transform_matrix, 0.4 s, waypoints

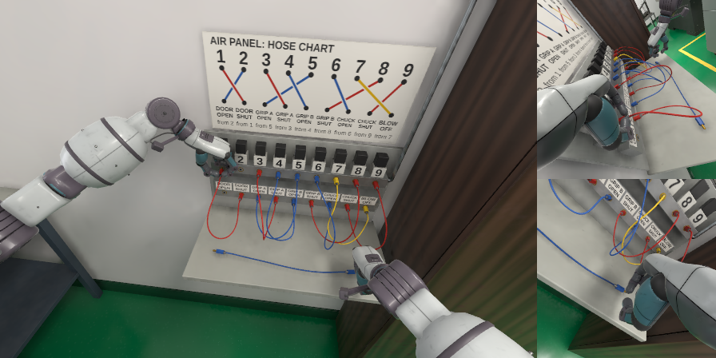R 752 -182 40, 16 -11 -98, 91 41 11, 3, tips 24 42 133, 27 75 136, 8 54 93. L 763 313 210, 14 -6 -99, -49 86 -12, 0, tips 25 -45 134, 27 -71 136, 9 -55 79. Base. Camera 276 -102 708, 70 35 -63, 48 -88 4
right matrix: -0.391 0.906 0.162 0.752 0.906 0.410 -0.106 -0.182 -0.163 0.106 -0.981 0.040; gripper: 0.003; thumb: 0.024 0.042 0.133; index: 0.027 0.075 0.136; middle: 0.008 0.054 0.093
left matrix: -0.859 -0.493 0.138 0.763 -0.503 0.862 -0.057 0.313 -0.091 -0.118 -0.989 0.210; gripper: 0.000; thumb: 0.025 -0.045 0.134; index: 0.027 -0.071 0.136; middle: 0.009 -0.055 0.079
base: 0.000 0.000 0.000

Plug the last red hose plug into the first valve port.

right matrix: -0.392 0.906 0.162 0.753 0.906 0.411 -0.106 -0.181 -0.162 0.106 -0.981 0.040
left matrix: -0.859 -0.493 0.137 0.764 -0.503 0.862 -0.057 0.314 -0.091 -0.118 -0.989 0.212; thumb: 0.025 -0.053 0.130; index: 0.029 -0.062 0.131
